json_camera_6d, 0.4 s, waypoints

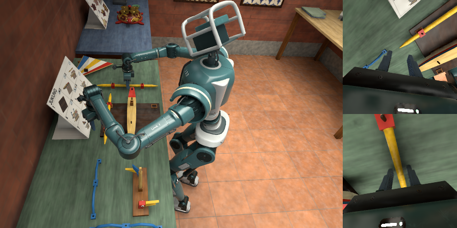R -302 -201 1641, -9 71 70, -10 -71 70, 36. L -362 55 1167, -9 71 70, 68 -47 56, 42. Base. Camera 1062, 9 -71 -70
{"right": {"position": [-0.302, -0.201, 1.641], "rotation": [-0.990, 0.009, -0.139, -0.105, -0.707, 0.699], "gripper": 0.036}, "left": {"position": [-0.362, 0.055, 1.167], "rotation": [-0.727, -0.528, 0.439, 0.680, -0.468, 0.564], "gripper": 0.042}, "base": [0.000, 0.000, 0.000]}

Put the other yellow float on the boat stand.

{"right": {"position": [-0.302, -0.198, 1.645], "rotation": [-0.990, 0.001, -0.138, -0.098, -0.707, 0.701], "gripper": 0.036}, "left": {"position": [-0.362, 0.056, 1.167], "rotation": [-0.727, -0.528, 0.439, 0.681, -0.468, 0.564], "gripper": 0.042}, "base": [0.000, 0.000, 0.000]}
